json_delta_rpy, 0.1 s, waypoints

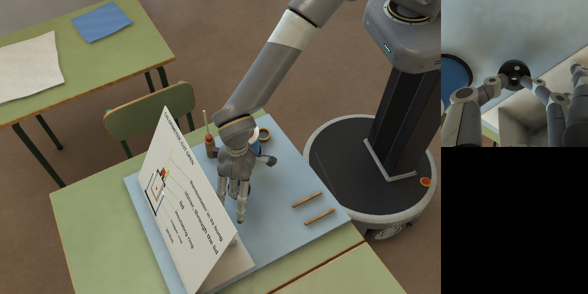R 667 293 850, 1 0 -100, 49 87 0, 21, tips 0 -24 176, 30 104 172, 0 20 178, -30 106 172. Base. Camera 773 868 1827, -7 -59 -80, -97 23 -8

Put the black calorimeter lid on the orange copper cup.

{"arm": {"position": {"x": -4.5, "y": -11.5, "z": 47.5}, "rotation": {"roll": -0.1, "pitch": 0.3, "yaw": -0.8}, "grip": 0.04, "thumb": {"thumb_x": 0.0, "thumb_y": 5.1, "thumb_z": -1.1}, "index": {"index_x": 0.0, "index_y": -4.5, "index_z": 2.7}, "middle": {"middle_x": 0.0, "middle_y": -7.6, "middle_z": -2.6}, "ring": {"ring_x": 0.0, "ring_y": 3.2, "ring_z": -1.8}}, "base": {"forward": 0.9, "left": 0.0, "turn_left": 0.0}}
